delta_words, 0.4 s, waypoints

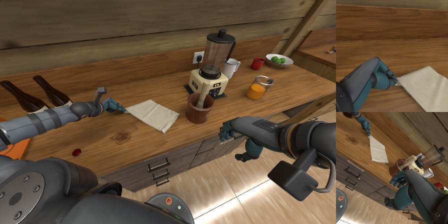R 179 303 132, 0 100 0, -34 0 94, 44, tips 15 18 124, 21 76 125, 4 76 125, -12 77 122, -27 79 109. L -251 460 416, 57 79 24, 48 -8 -88, 0, tips 15 -39 125, 16 -52 126, 6 -44 67, -10 -40 60, -21 -40 54. Camera 489, 0 76 65, 100 0 0

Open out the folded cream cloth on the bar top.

R right 0 open 1t500500500m500500500r500500500l500500500 L left 1 up 10 near 1 tipaway 0t501485495i502514495m500499496r499498497l500499498
